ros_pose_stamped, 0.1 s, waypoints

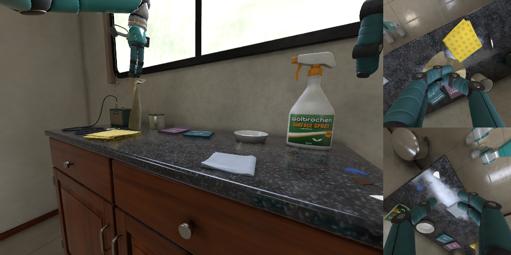R 427 -39 988, 9 12 -99, -87 50 -2, 40, tips 0 -29 145, 12 28 147, -12 28 147. L 521 523 1056, -3 15 -99, 47 88 11, 0, tips 0 -2 141, 12 3 142, -12 1 143. Head 33 8. Camera 169 50 941, 83 54 -14, 55 -84 0
right_pose: {position: {x: 0.4268, y: -0.0394, z: 0.9876}, orientation: {x: -0.500, y: 0.862, z: 0.031, w: 0.072}}
right_gripper: {position: 0.0397}
right_thumb: {thumb_x: 0.0000, thumb_y: -0.0291, thumb_z: 0.1452}
right_index: {index_x: 0.0115, index_y: 0.0279, index_z: 0.1468}
right_middle: {middle_x: -0.0115, middle_y: 0.0277, middle_z: 0.1465}
left_pose: {position: {x: 0.5211, y: 0.5231, z: 1.0557}, orientation: {x: -0.238, y: -0.968, z: -0.067, w: 0.032}}
left_gripper: {position: 0.0000}
left_thumb: {thumb_x: 0.0000, thumb_y: -0.0021, thumb_z: 0.1406}
left_index: {index_x: 0.0115, index_y: 0.0029, index_z: 0.1423}
left_middle: {middle_x: -0.0115, middle_y: 0.0014, middle_z: 0.1432}
head: {pan: 0.578, tilt: 0.139}

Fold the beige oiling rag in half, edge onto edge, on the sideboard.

right_pose: {position: {x: 0.4268, y: -0.0396, z: 0.9874}, orientation: {x: -0.504, y: 0.860, z: 0.031, w: 0.072}}
right_thumb: {thumb_x: 0.0000, thumb_y: -0.0291, thumb_z: 0.1451}
right_index: {index_x: 0.0115, index_y: 0.0280, index_z: 0.1468}
right_middle: {middle_x: -0.0115, middle_y: 0.0278, middle_z: 0.1465}
left_pose: {position: {x: 0.5093, y: 0.6209, z: 1.0553}, orientation: {x: -0.367, y: -0.921, z: -0.111, w: 0.075}}
left_gripper: {position: 0.0006}
left_thumb: {thumb_x: 0.0000, thumb_y: -0.0180, thumb_z: 0.1297}
left_index: {index_x: 0.0115, index_y: 0.0143, index_z: 0.1356}
left_middle: {middle_x: -0.0115, middle_y: 0.0152, middle_z: 0.1354}
head: {pan: 0.576, tilt: 0.146}
